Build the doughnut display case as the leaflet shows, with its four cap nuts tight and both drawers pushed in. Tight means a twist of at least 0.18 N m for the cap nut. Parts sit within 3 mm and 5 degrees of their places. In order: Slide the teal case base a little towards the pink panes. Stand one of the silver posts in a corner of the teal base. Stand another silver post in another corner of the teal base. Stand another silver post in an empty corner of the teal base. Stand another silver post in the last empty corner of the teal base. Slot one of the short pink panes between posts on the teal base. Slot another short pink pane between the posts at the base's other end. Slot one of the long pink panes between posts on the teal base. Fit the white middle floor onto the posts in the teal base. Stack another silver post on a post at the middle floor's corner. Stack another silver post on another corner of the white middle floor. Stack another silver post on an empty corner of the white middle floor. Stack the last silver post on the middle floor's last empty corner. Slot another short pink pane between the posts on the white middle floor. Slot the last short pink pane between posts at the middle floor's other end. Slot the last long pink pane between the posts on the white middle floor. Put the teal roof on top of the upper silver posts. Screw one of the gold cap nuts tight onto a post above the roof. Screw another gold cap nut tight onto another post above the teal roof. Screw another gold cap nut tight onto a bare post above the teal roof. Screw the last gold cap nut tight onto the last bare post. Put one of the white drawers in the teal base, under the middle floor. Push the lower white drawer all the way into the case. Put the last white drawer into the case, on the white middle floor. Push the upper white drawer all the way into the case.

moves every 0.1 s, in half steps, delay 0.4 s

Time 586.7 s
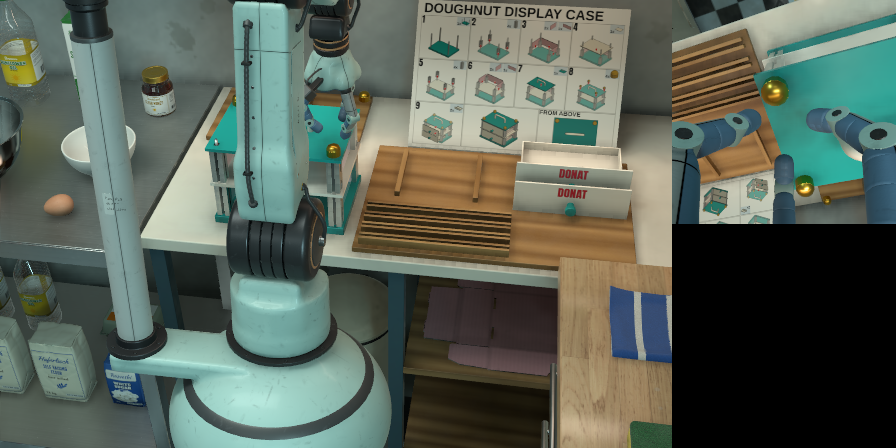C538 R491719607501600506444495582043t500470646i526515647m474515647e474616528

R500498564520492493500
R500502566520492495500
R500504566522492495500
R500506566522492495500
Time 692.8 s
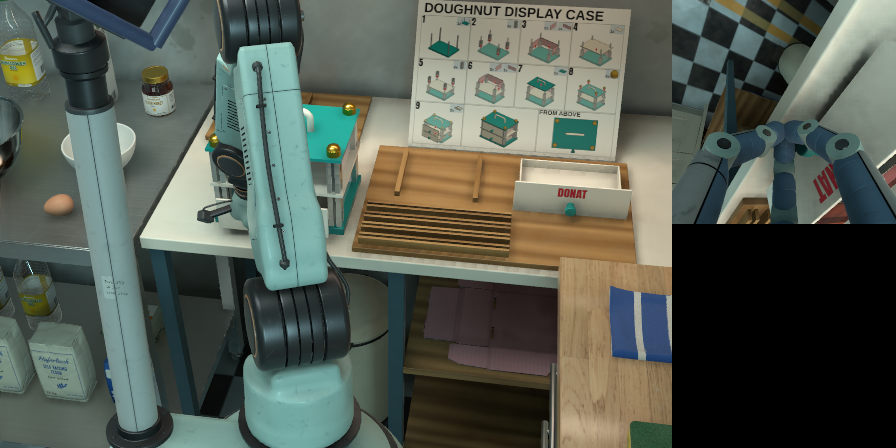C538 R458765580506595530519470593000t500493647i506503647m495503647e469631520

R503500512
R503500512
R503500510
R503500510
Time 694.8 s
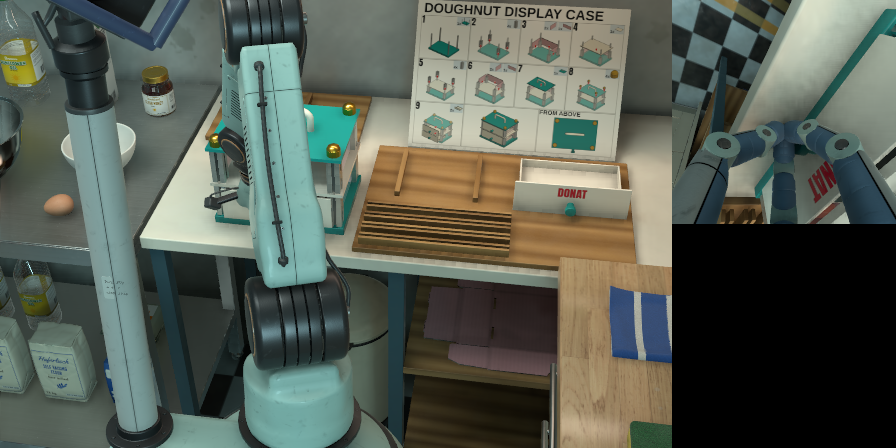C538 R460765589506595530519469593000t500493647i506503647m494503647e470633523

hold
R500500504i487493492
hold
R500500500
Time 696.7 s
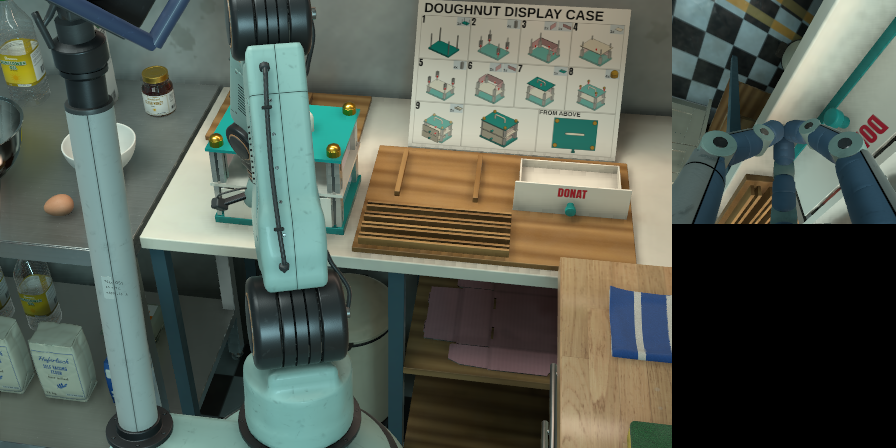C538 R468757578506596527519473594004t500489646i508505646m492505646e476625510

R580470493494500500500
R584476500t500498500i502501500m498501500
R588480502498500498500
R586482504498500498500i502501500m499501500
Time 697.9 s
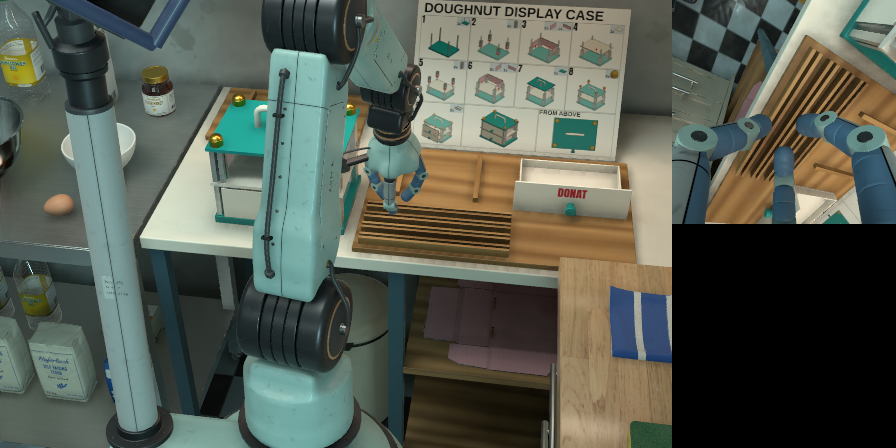C538 R519738572504598518518481597025t500480646i518510646m482510646e490621500

R582504529
R582504533
R580506535
R578506533t500499500m499500500
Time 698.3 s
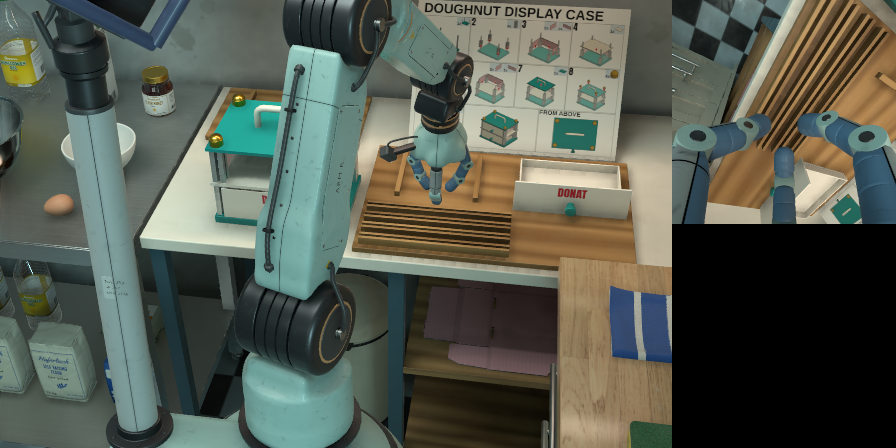C538 R538736575503598518518482597026t500479646i519511646m482511646e498625506

R580506533
R580506535502500498500
R582508535
R582508535
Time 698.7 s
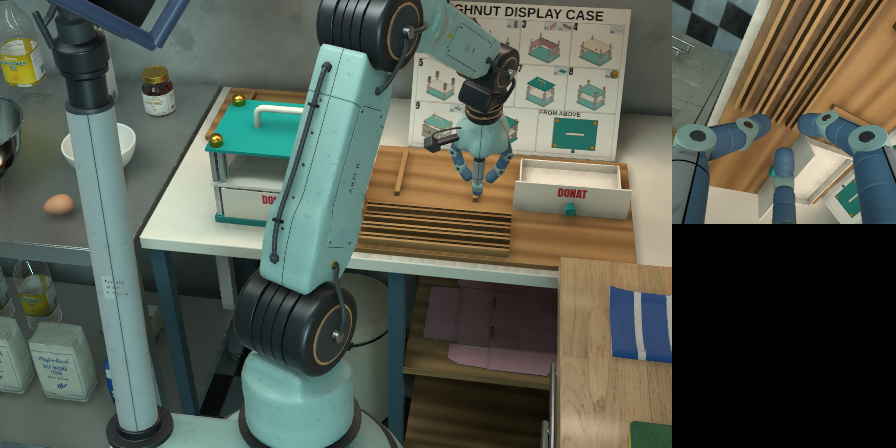C538 R555737582503598517518482597026t500479646i519511646m482511646e508632514

R580508535
R580510535502502498500
R578520533
R570530529502500498500
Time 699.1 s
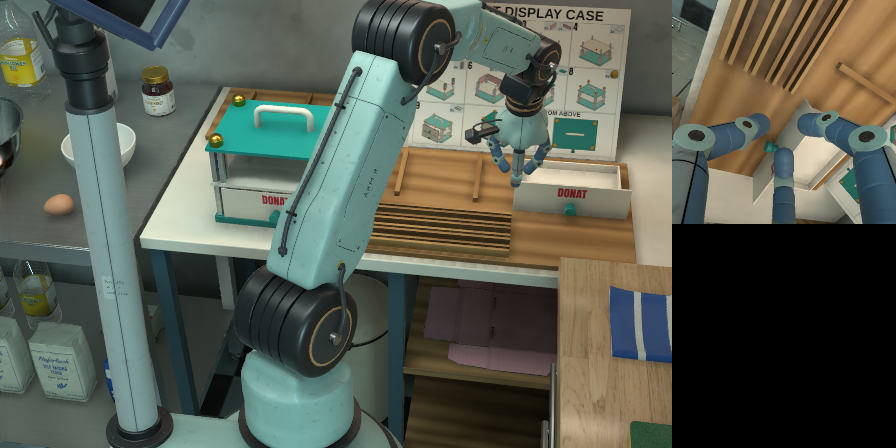C538 R573739589503598518518482597027t500478646i519511646m481511646e519642521

R558540524
R541546519
R523542513
R508532505
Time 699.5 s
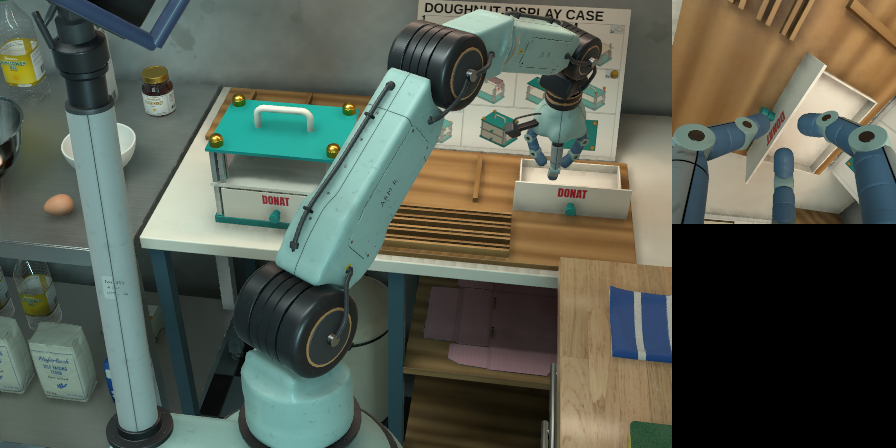C538 R590742596504598518519482597027t500478646i519511646m481511646e530657527

R500518502
hold
hold
hold
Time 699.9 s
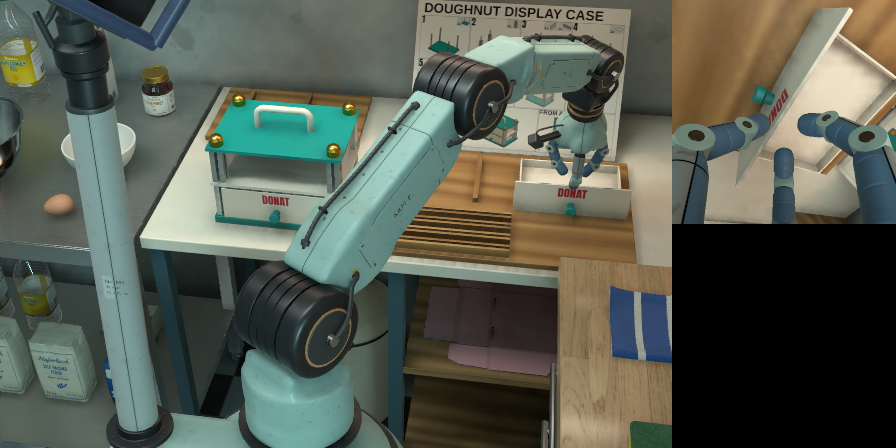C538 R598751600504598518519481597027t500478646i519511646m481511646e535667530

hold
R500504500
R500510500
R500512500
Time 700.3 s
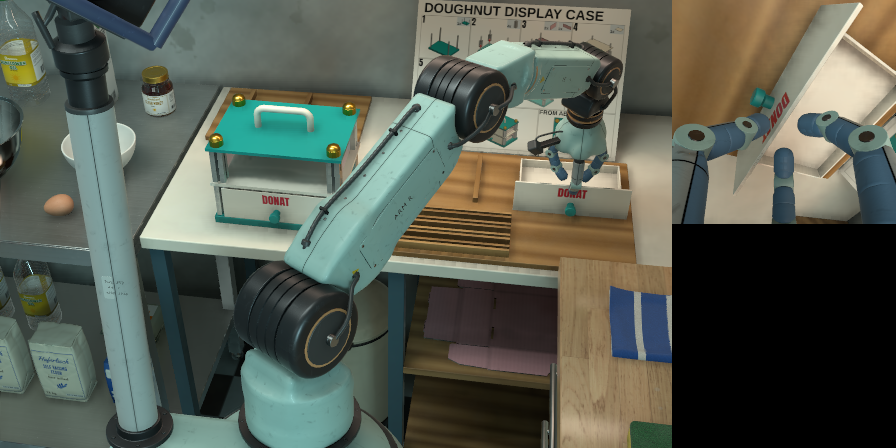C538 R598752600504598519519481596027t500478646i519511646m481511646e535667530

R498512500
R498510500
R500510500t500502500i499499500m502499500
R500510500i497498499m504498499
R500512500t500501500i499500500m501500500
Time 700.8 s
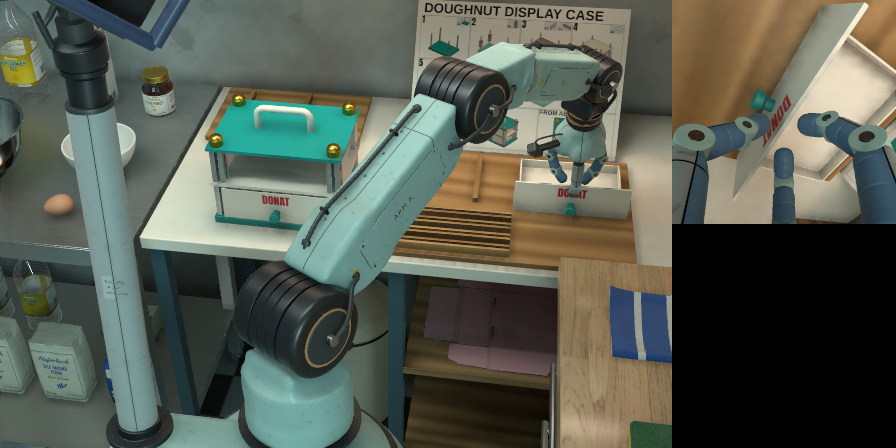C538 R598754600504598519519481596027t500478646i519511646m481511646e535668530

R500510500t500502499i497498499m503499499
R500510500t500502500i499499500m501500500
R500508500t500502499i498498499m503498499
R500506502t500499501i500500501m499500501
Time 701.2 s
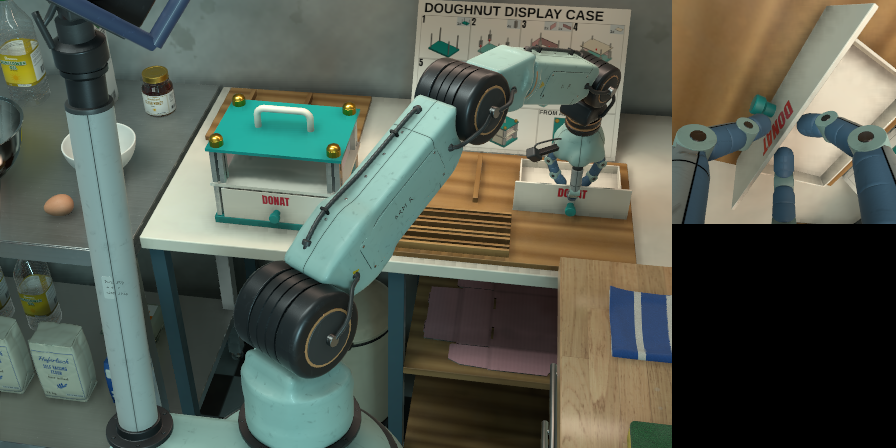C538 R597756600504598519519481596023t500480646i517510646m483510646e536669531

R500504502t500501500i498499500m502499500
R500504500t500499501i501501501m499500501
R500504500t500500501
hold
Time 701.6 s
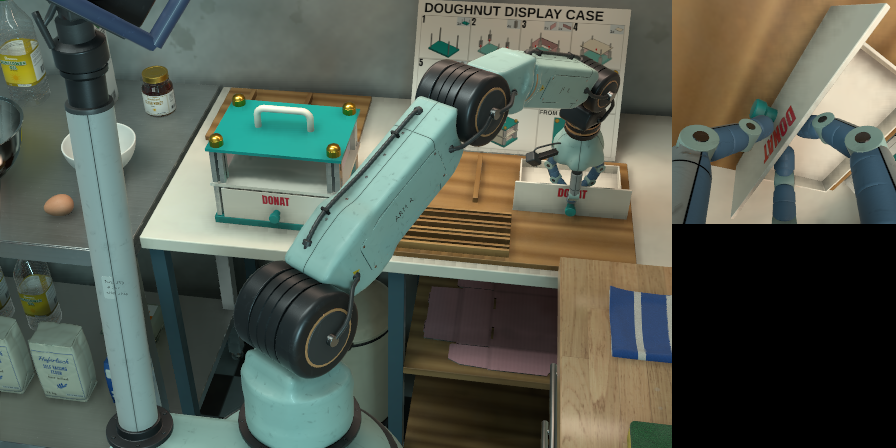C538 R597758600504598519519481596019t500482646i515509646m485509646e536669531

R500500500
hold
Rt500504499i498499500m502499500
Rt500506499i496498500m505498500
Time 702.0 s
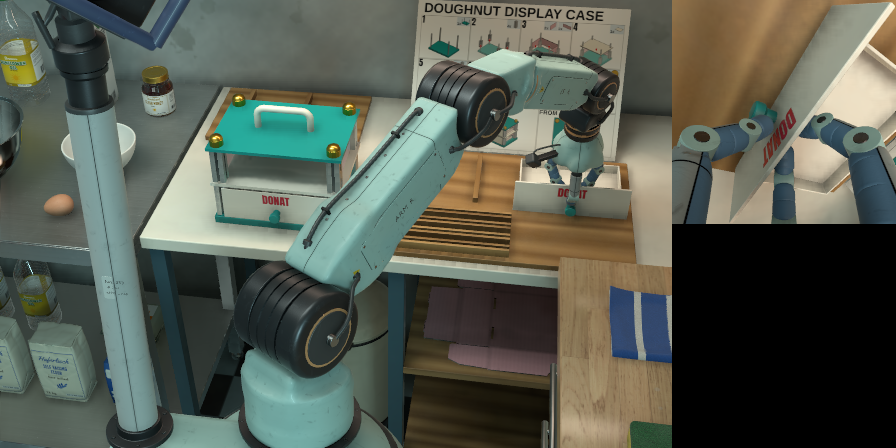C538 R597759600504598519519481596021t500481647i516509647m484509647e536670531

Rt500506500i496497500
Rt500505500i495497500m505497500
Rt500503500i495497500m505497500
Rt500499500i495497500m505497500
Ri495497500m505497500
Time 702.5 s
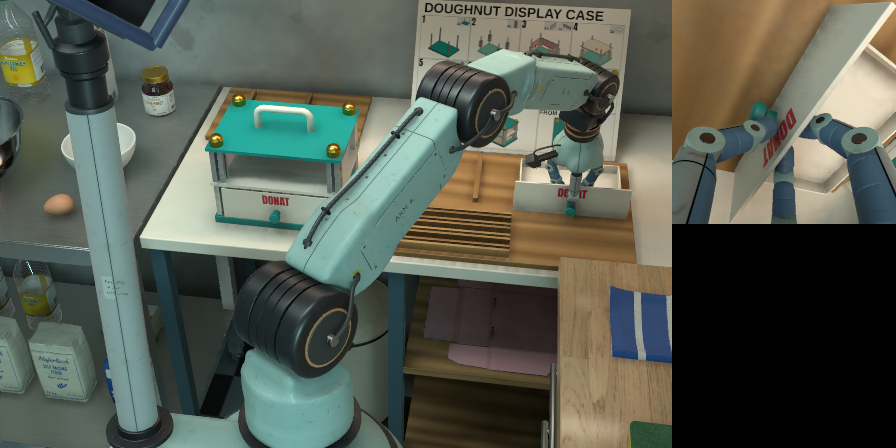C538 R597759600504598519519481596013t500486647i513508647m488507647e536670531

Ri494497499m506496499
Rt500504498i496497497m504497497
Rt500517491i481489485m519488485
Rt500528482i469482471m531482470
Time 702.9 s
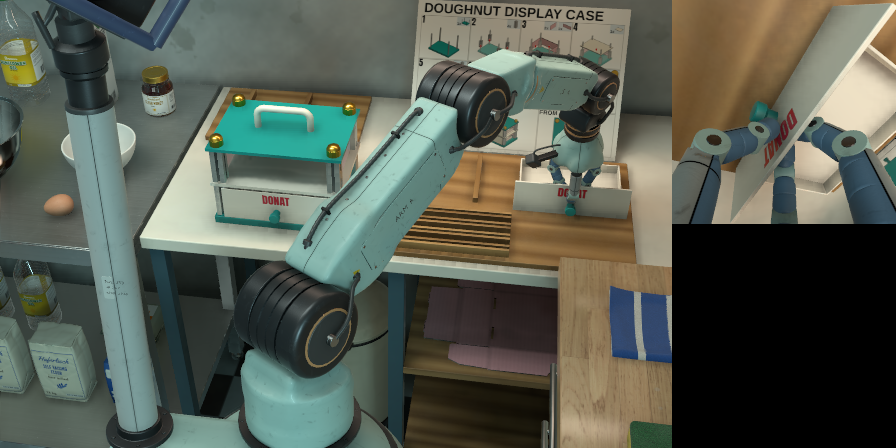C538 R597759600504598519519481596006t500486647i509505648m492505648e536670531

Rt500532477i465480463m535479462
hold
Rt500529479m534479464
hold
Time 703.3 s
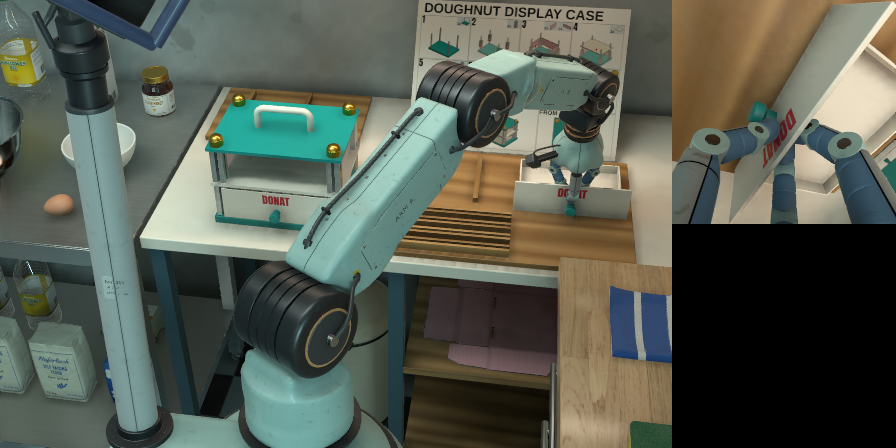C538 R597759600504598518519481596000t500490645i505504645m495504646e536670531

hold
R500496500
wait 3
R502486500504500500500
R502470498508500499500
R500454496508498499500
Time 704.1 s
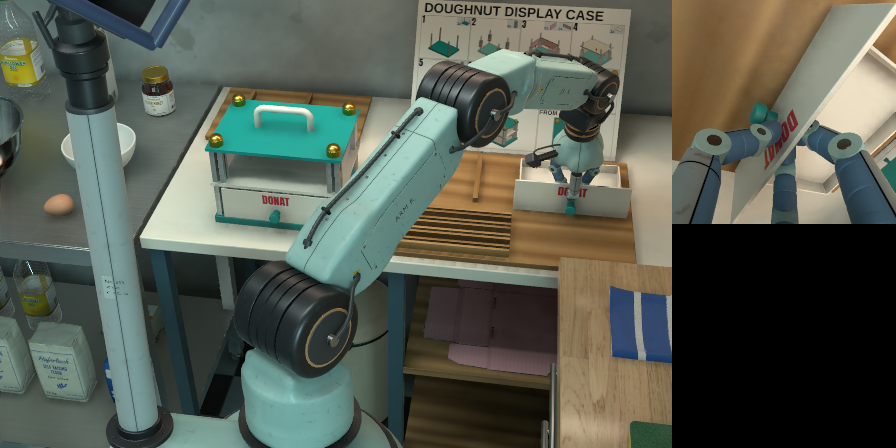C538 R597759600504598518519481596000t500490645i505504645m495504646e536670531

R496444494508498499500
R489440493
R485442489504500500500
R475454482
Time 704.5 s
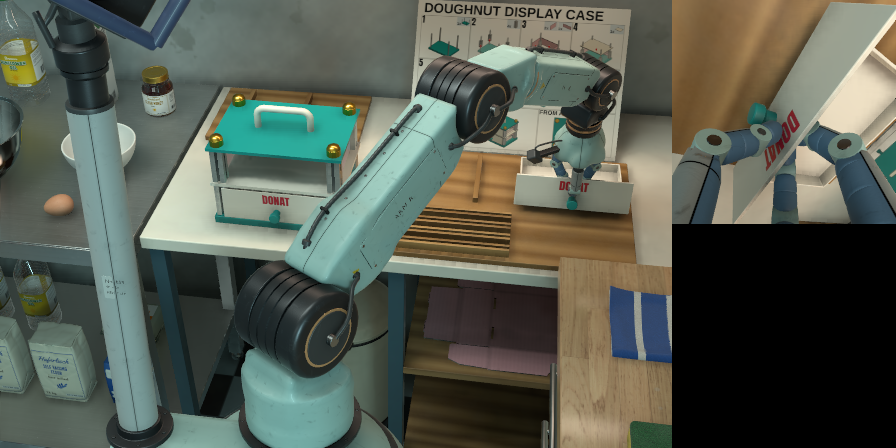C538 R598753600505597522518477596000t500490645i505504645m495504646e535665529

R464466476
R456478471
R452486467
R448488465500502502500
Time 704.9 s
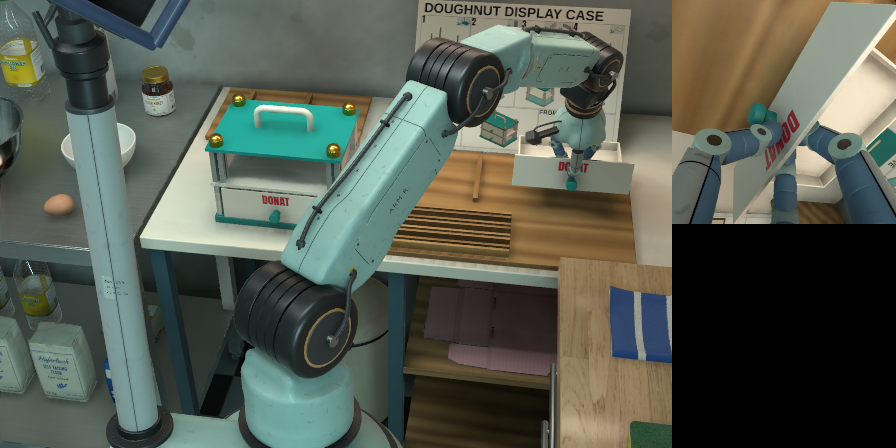C538 R594742598505597525518474595000t500491645i505504645m495504646e531656525

R448488465
R448490465
R448490465500500500500
R448490465
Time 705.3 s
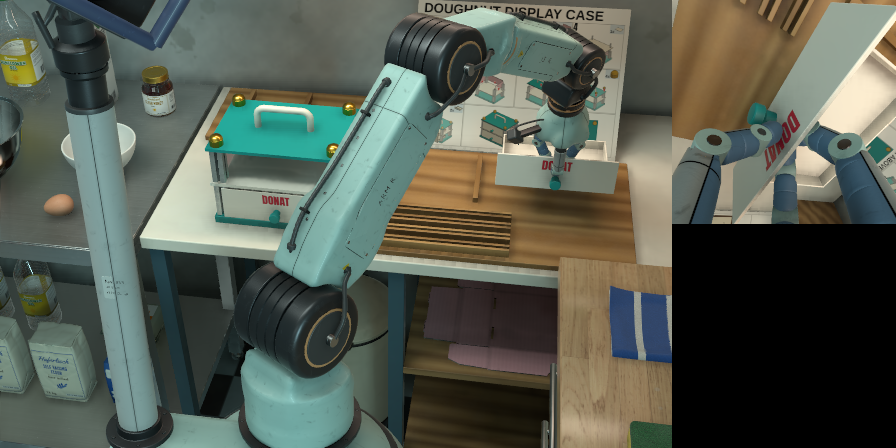C538 R584739591505597525518474595000t500491645i505504645m496504646e523644520

R448490465
R450488467
R448488465
R447490463
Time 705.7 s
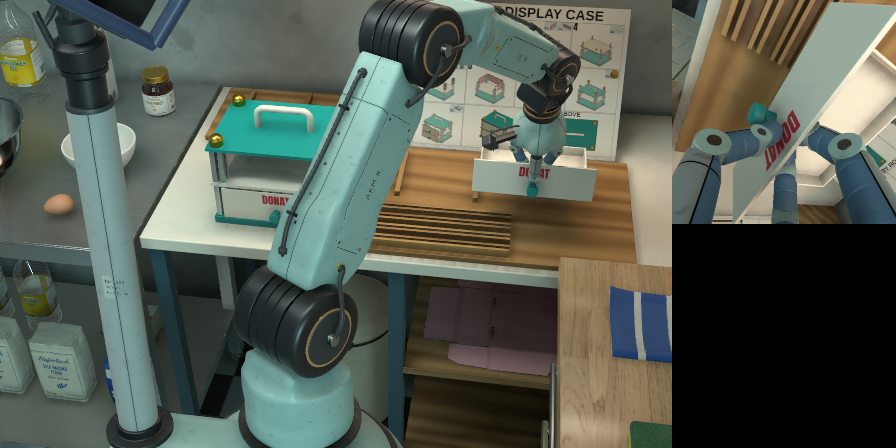C538 R573737583505597525519474595000t500491645i505504645m496504646e515635514

R447490463
R448492465500502500500
R448494465
R449494463
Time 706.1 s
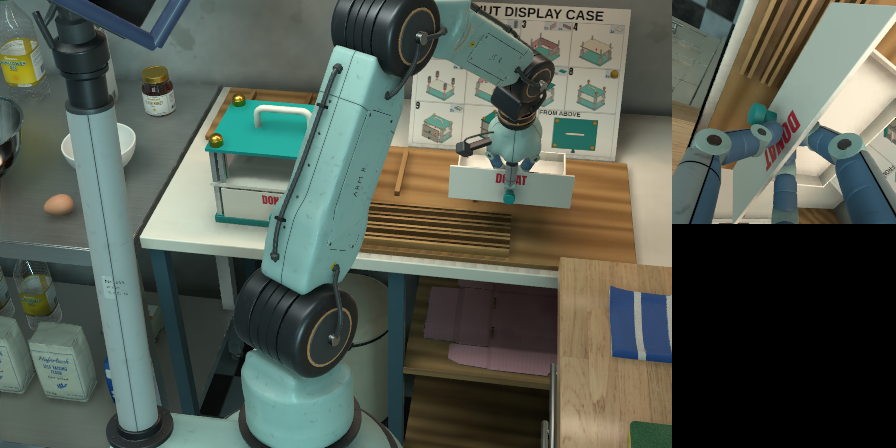C538 R561735576505597525519474595000t500491645i505504645m496504646e507628507

R449494461498500502500
R449496463
R447498463
R447498463
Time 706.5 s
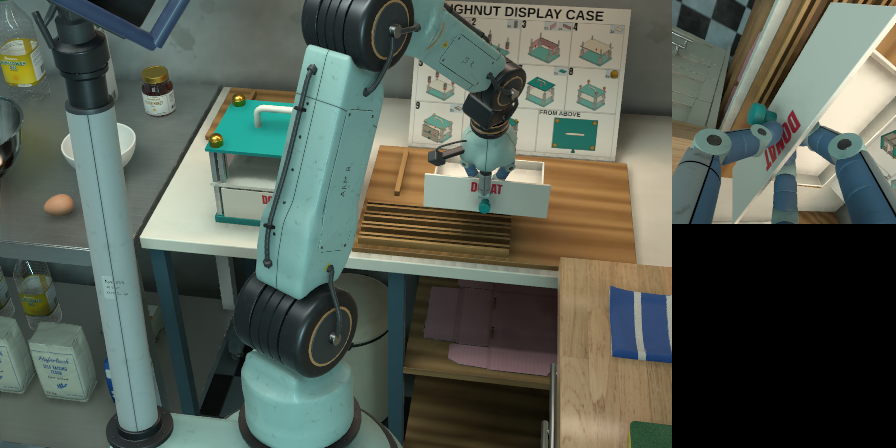C538 R550733568506597525520474595000t500491645i505504645m496504646e498623500

R449500463500502500500
R449500463
R449498463
R449498463498500502500
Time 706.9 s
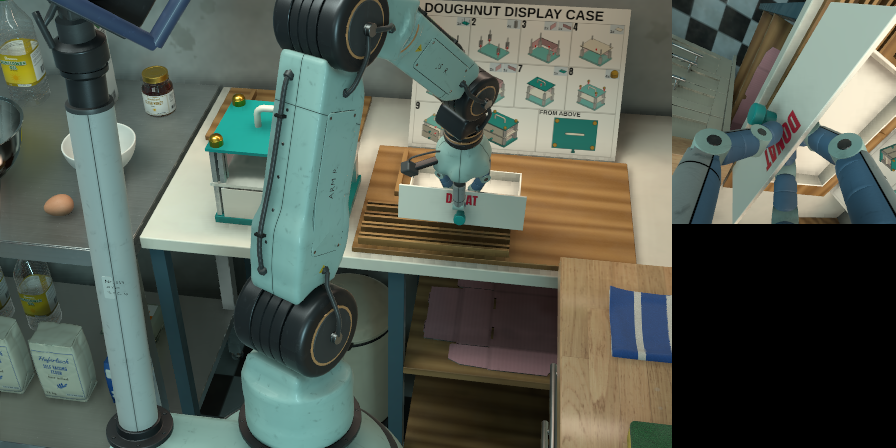C538 R539733560505597525520475595000t500491645i505504645m496504646e491619493

R449498463
R448498467
R446498473
R445500482
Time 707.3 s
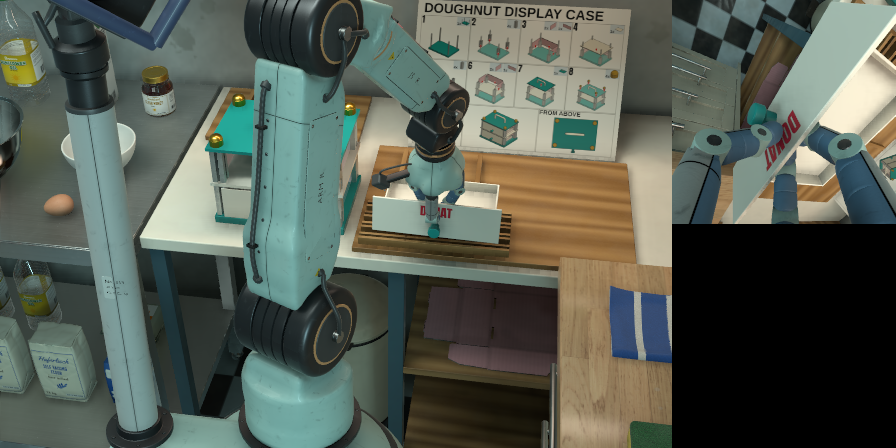C538 R528733552505597524521475595000t500491645i505504645m496504646e484616484

R443500486500502500500
R441500494
R442500500
R440500506
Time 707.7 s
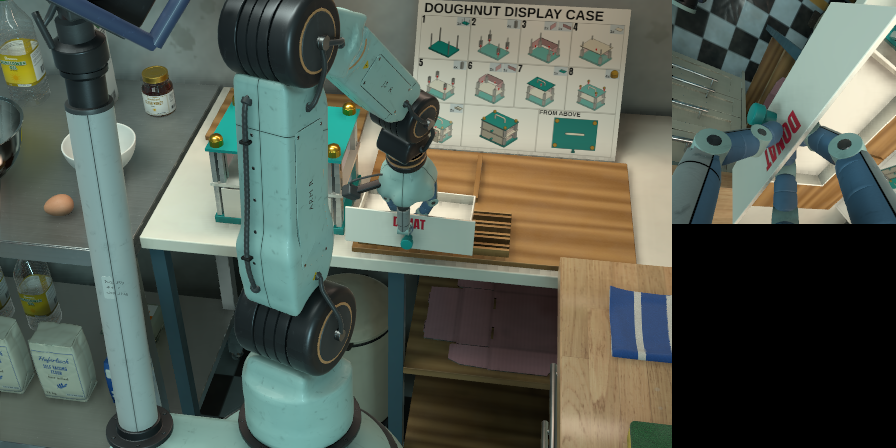C538 R516733546505597524521476595000t500491644i505504645m496504646e479615476

R439498510502502502500
R439500512
R437500512
R437500514502500500500
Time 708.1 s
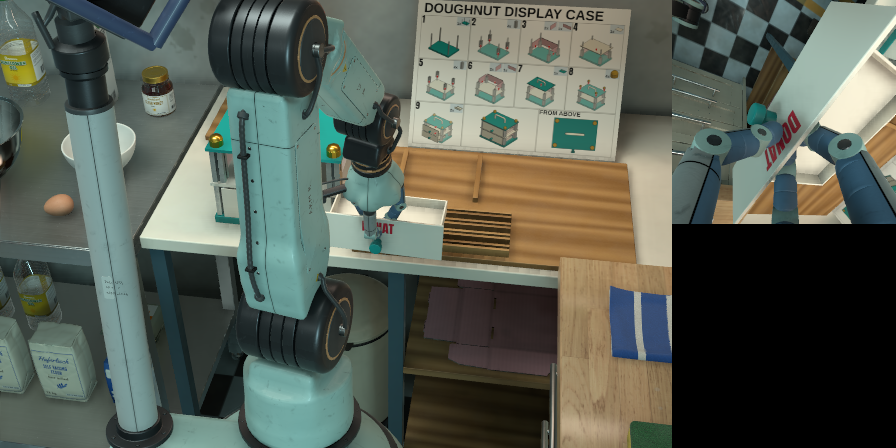C538 R504734546506597523522476595000t500491644i505504645m496504646e477615470

R439500514
R439500514502502502500
R439500512
R439500512
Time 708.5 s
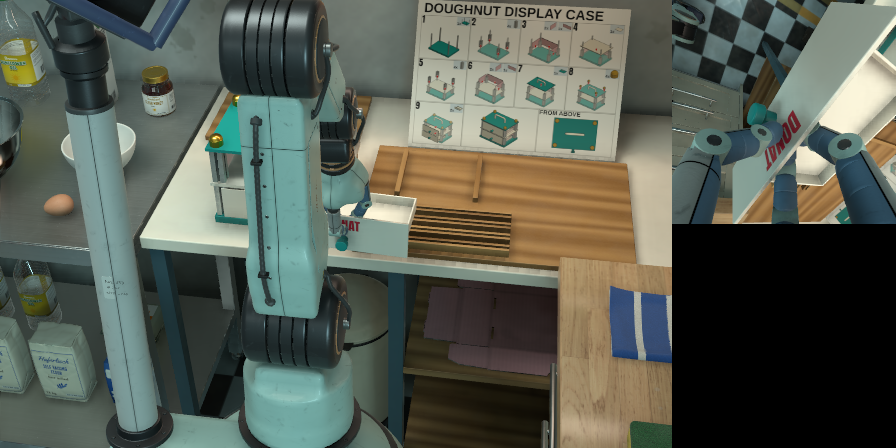C538 R490734548506597524523475594000t500491644i505504645m496504646e480614469

R437502514502500500500
R437502514
R439500516502502502500
R441502520
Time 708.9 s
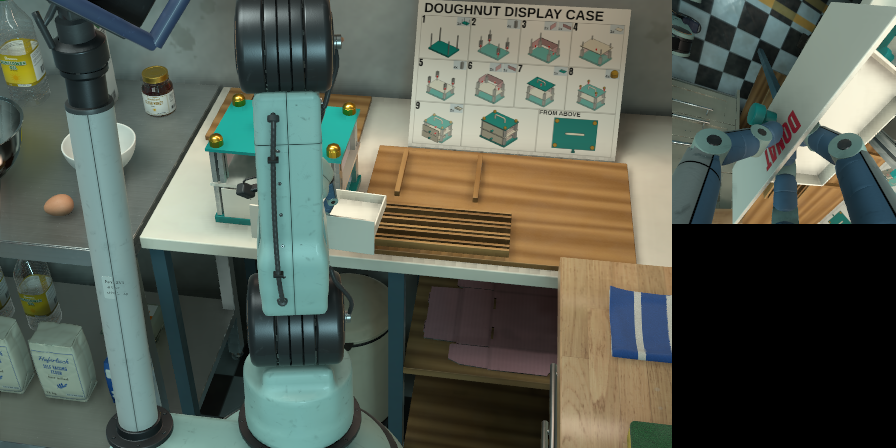C538 R477734551506597524524475594000t500491644i505504645m496504646e481615472

R443506522504500502500
R449508521
R457508521504500500500
R469506516
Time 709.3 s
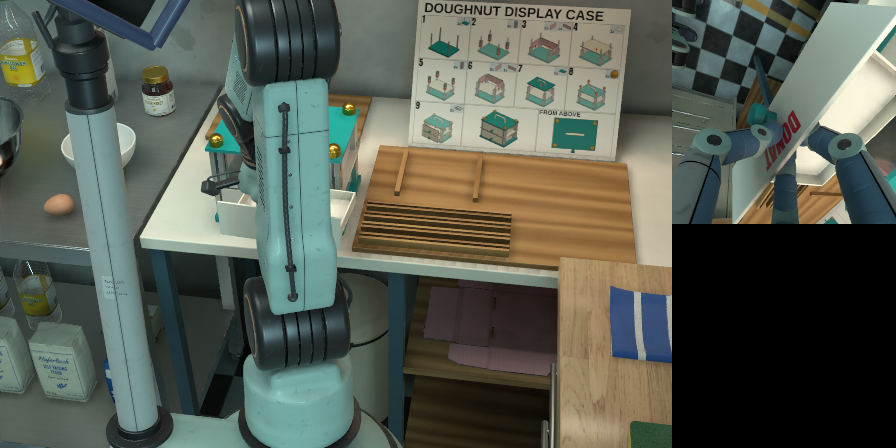C538 R463735555507597525525474593000t500491644i505504645m496504646e481615479

R479504511
hold
R498500502
hold
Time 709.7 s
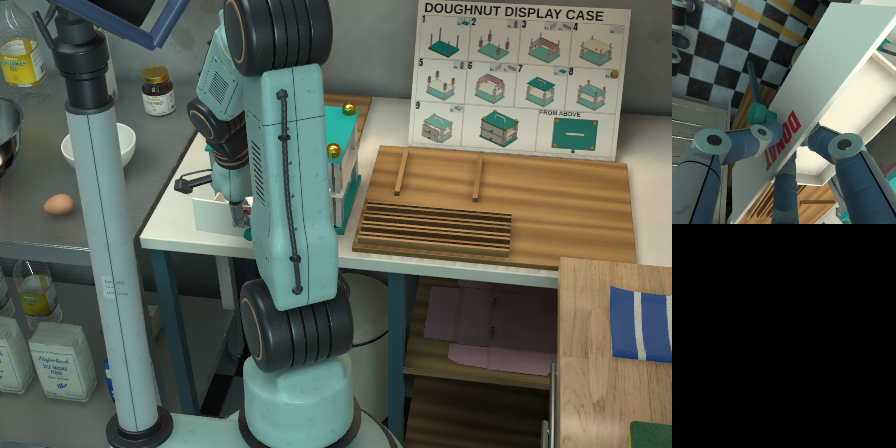C538 R454737560507596527525472593000t500491644i505504645m496504646e478616486

R500498500
R500498500
R500498504
R501498510
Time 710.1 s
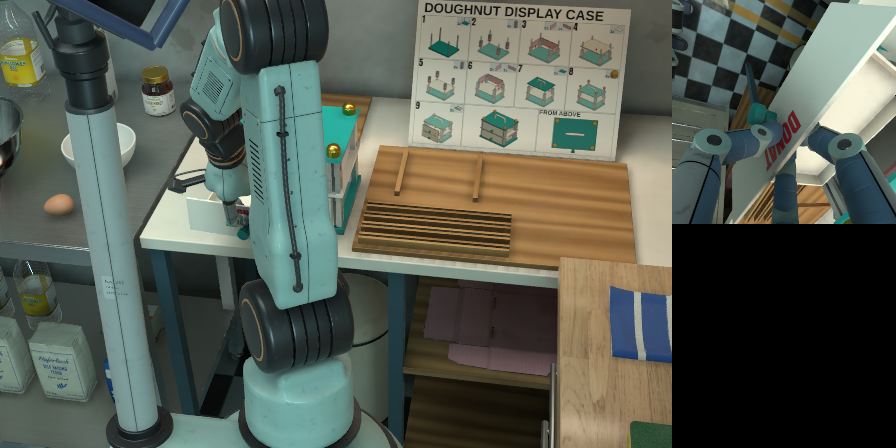C538 R453737560507596527525472593000t500491644i505504645m496504646e477617488

R501500512
R501500510502500498500
R501500510
R501500510
R501500512
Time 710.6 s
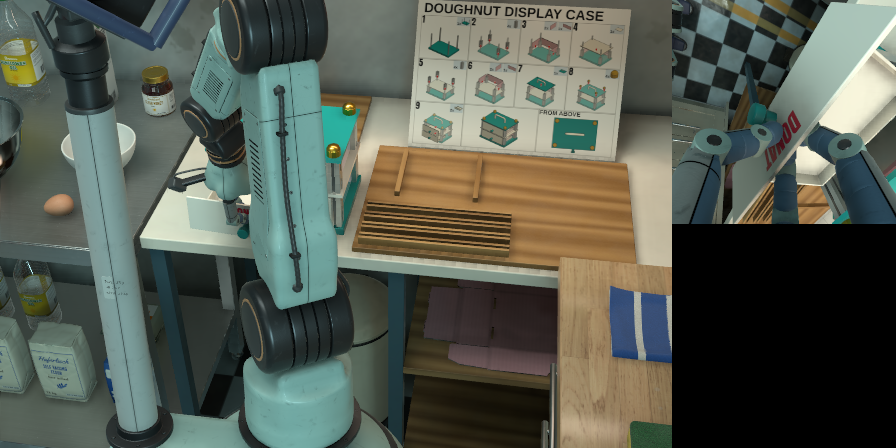C538 R453737562507596527525472593000t500491644i505504645m496504646e477617489

R501498512
R501498510
R501498510
R503498510
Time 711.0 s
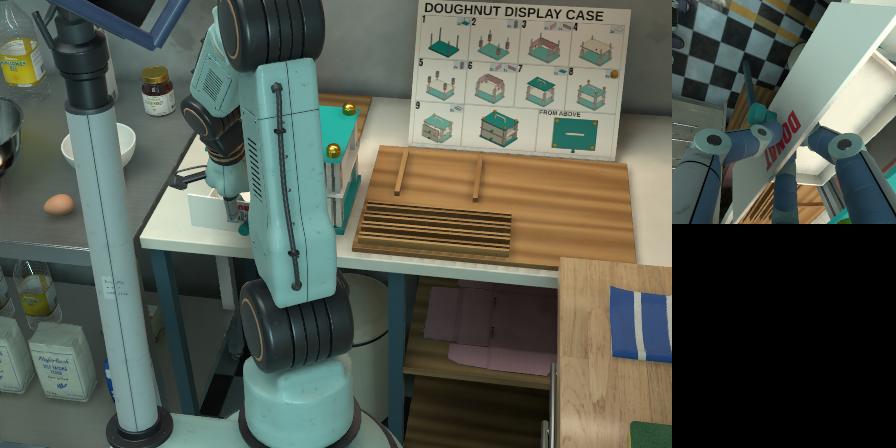C538 R453737564508596528525471593000t500491644i505504645m496504646e476617491

R505498510500498500500i467480465
R505500510i468481466
R505500510
R505500510502498500500
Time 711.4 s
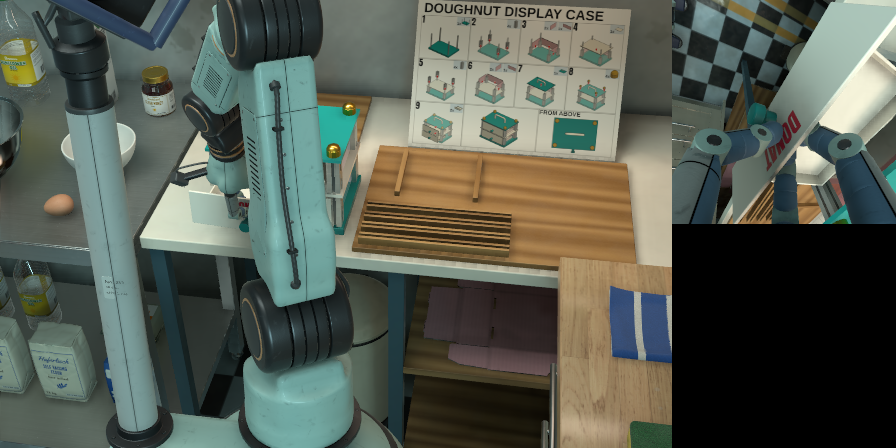C538 R453737566508596528525471593000t500493643i504503644m496503645e476618492

R503498510
R503498512
R505498512500498498500
R505500510
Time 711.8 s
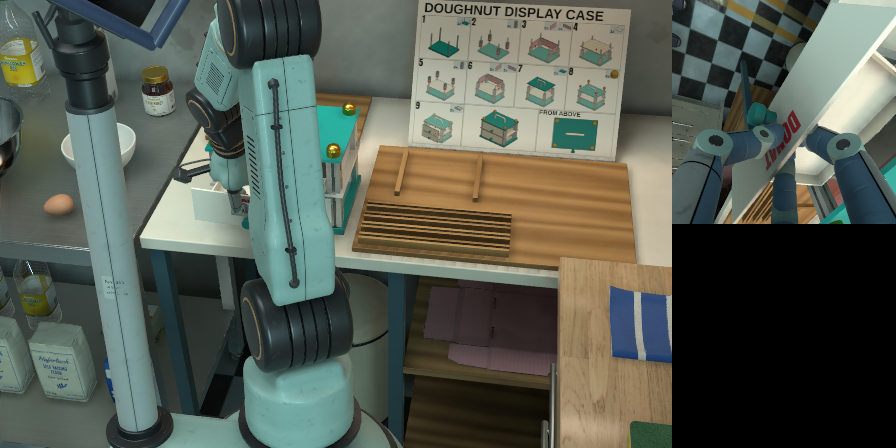C538 R454737569507596527524472593000t500493643i504503644m496503645e475618493

R505500510502498500500
R505500510
R505498510
R503498510500498500500
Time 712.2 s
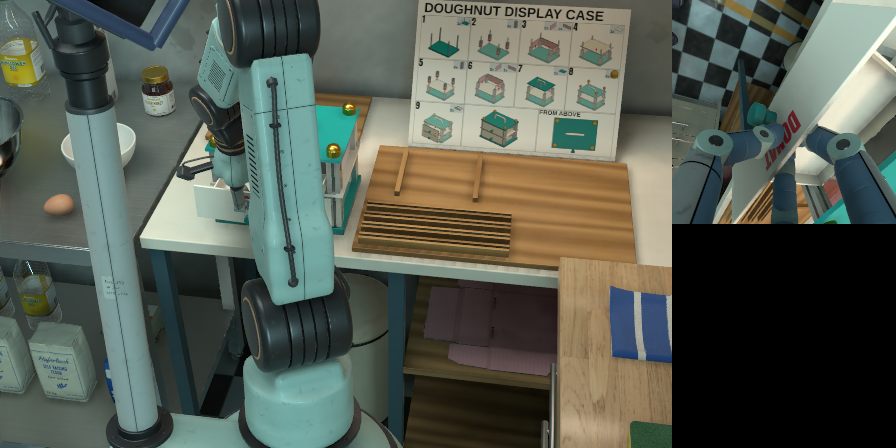C538 R455737571508596527522472593000t500493643i504503644m496503645e475619495

R503498512
R505500512
R505500510
R503500510502498500500
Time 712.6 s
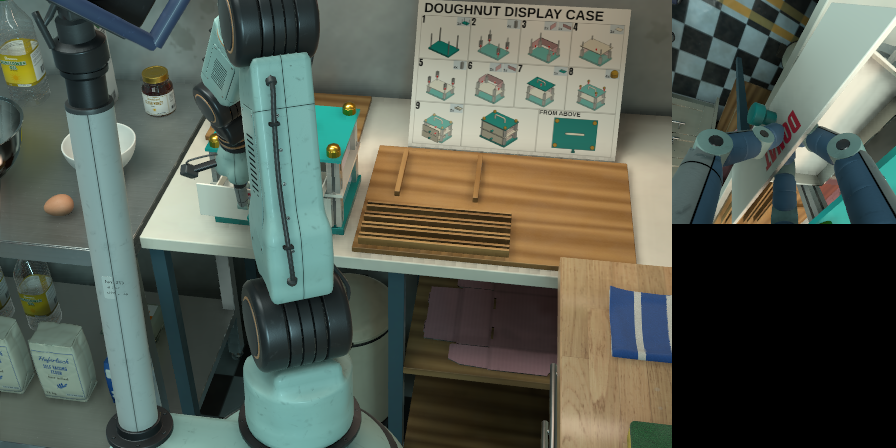C538 R456738573507596528521471593000t500493643i504503644m496503645e475619496

R503498510
R503498512
R503500512t500525482
R503500510
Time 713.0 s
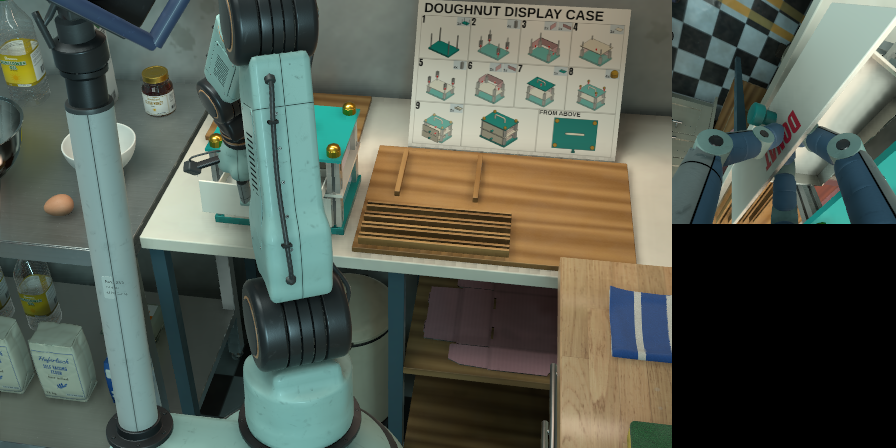C538 R457738576507596528521472594000t500493643i504503644m496503645e475620498

R503500510
R505498510
R505498512
R503498512
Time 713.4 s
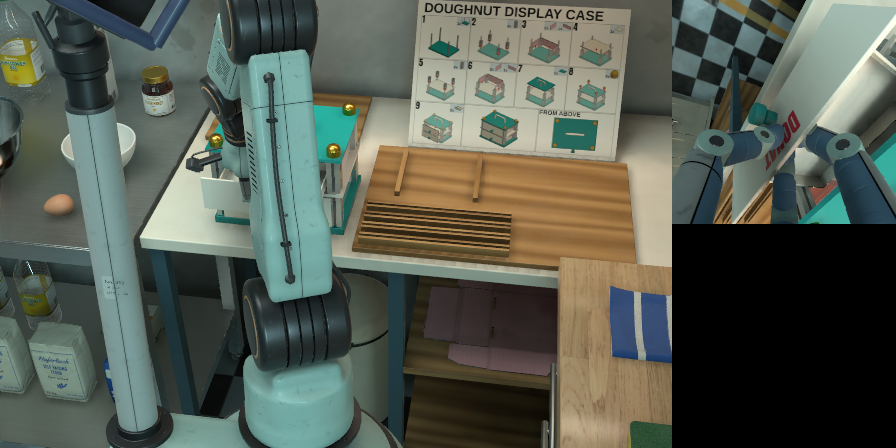C538 R457738578507596528520471594000t500494643i503503644m497502645e475620499

R501500510
R501500510
R503500512
R503498512
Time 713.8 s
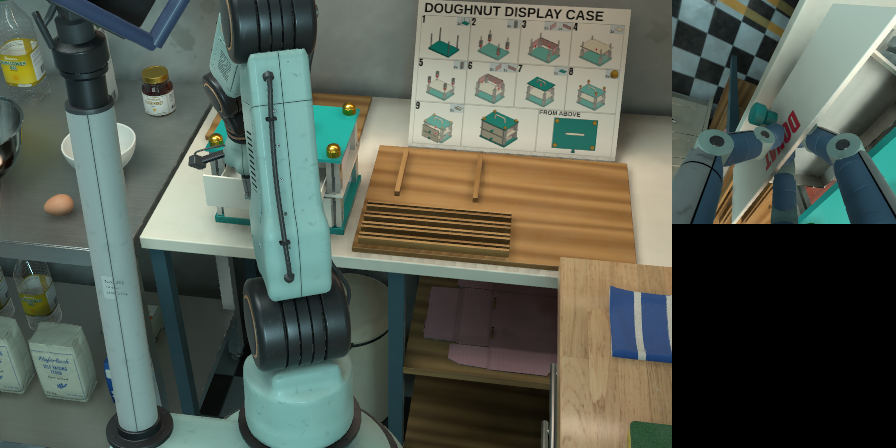C538 R458738580506596528520471594000t500494643i503503644m497502645e474621501

R503498510
R503500510502500500500
R503500510
R503500512
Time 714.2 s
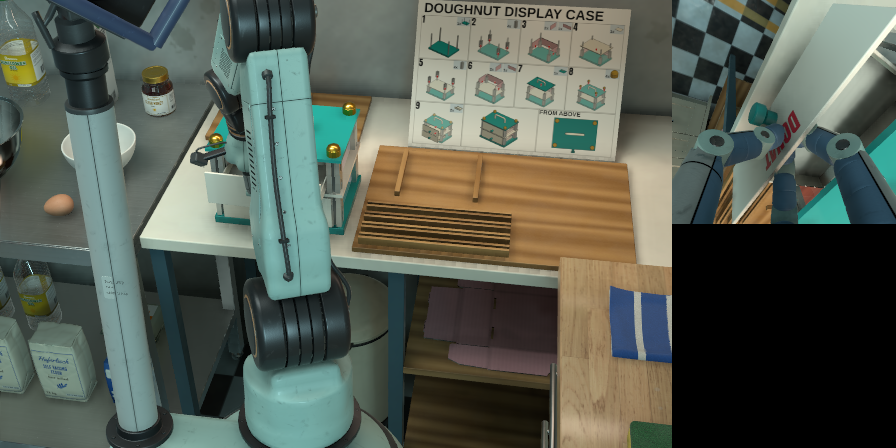C538 R458738583507596528520471594000t500494643i503503644m497502645e474621503

R503498512
R503498512
R501498510
R501500510
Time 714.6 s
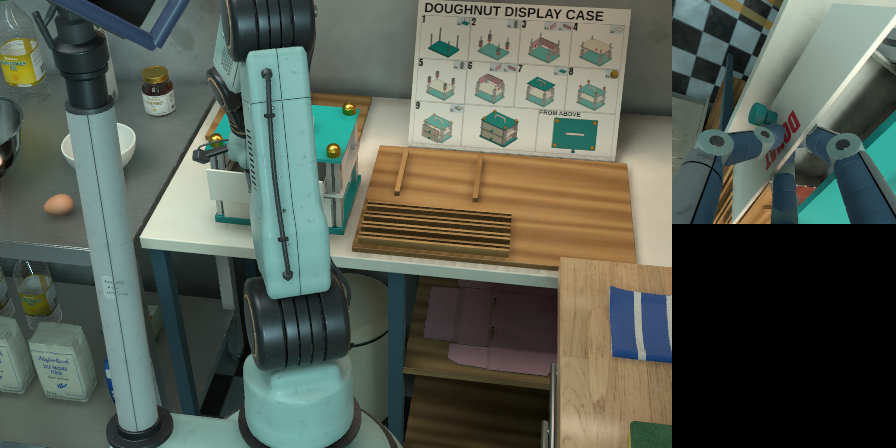C538 R459738585506596528520471594000t500494643i503503644m497502645e474622504

R503500510
R503500512t500524482
R503500512
R503500512
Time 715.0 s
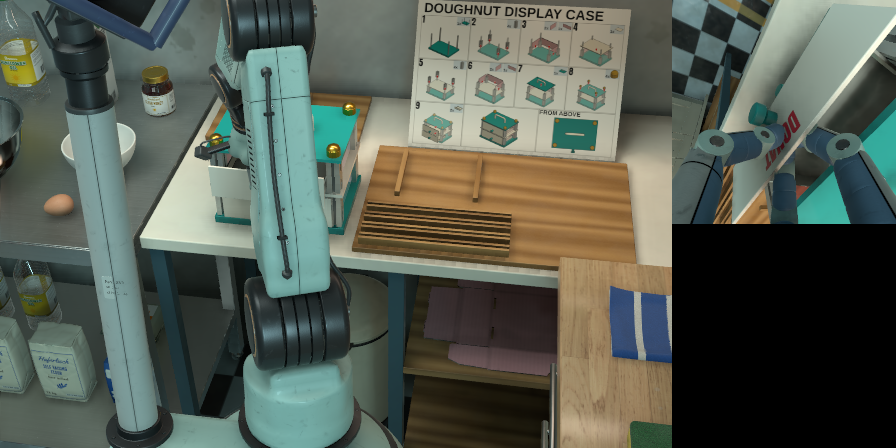C538 R459738588506596528520471594000t500494643i503503644m497503645e474623506

R503498510
hold
hold
R500498500
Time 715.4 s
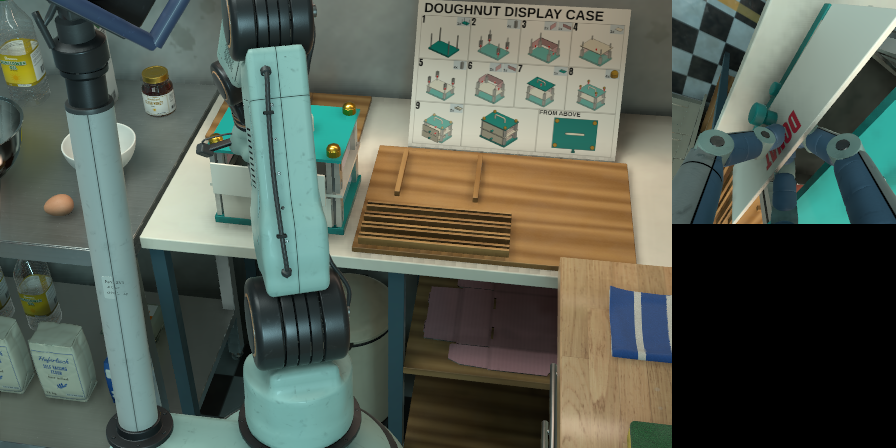C538 R460739590507596528520471594000t500494643i503503644m497503645e474624508

hold
hold
R500500500
R500502500
hold
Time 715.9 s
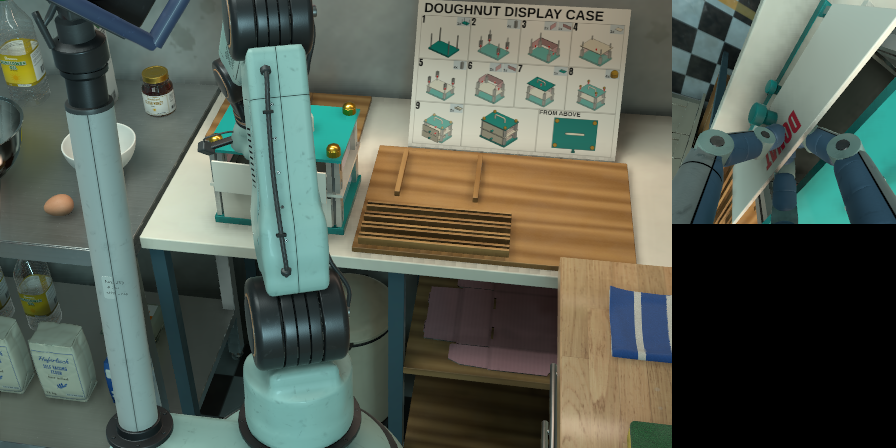C538 R460739591507596528520471594000t500494643i503503644m497503645e474624508

R500502500
hold
hold
R500500500
hold
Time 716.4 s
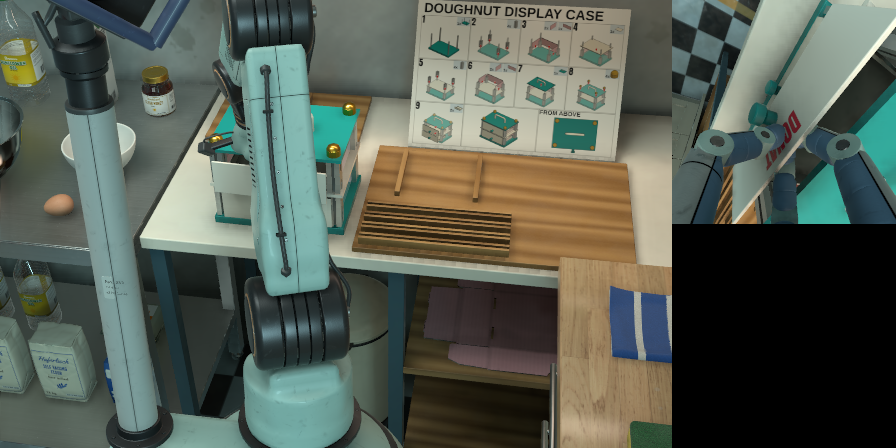C538 R460739591506596529520471594000t500494643i503503644m497503645e474624509

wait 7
R500502498
hold
R500500500
hold
hold
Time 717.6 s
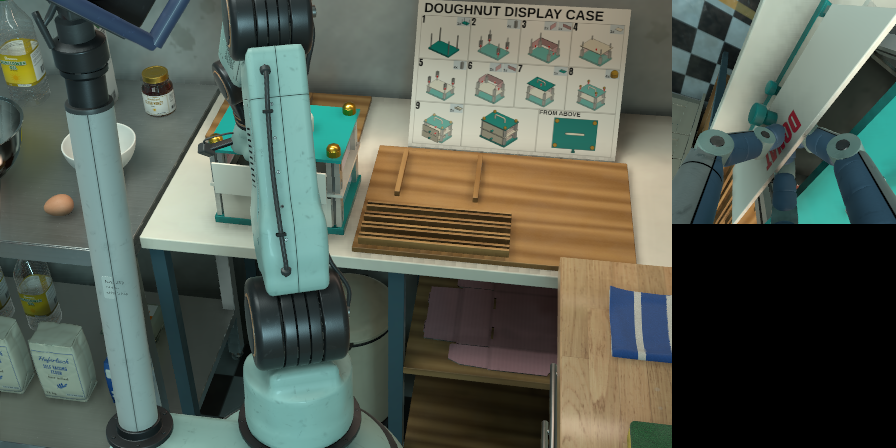C538 R460740591507596529520471594000t500494643i503503644m497503645e473624509

hold
R500502500
hold
hold
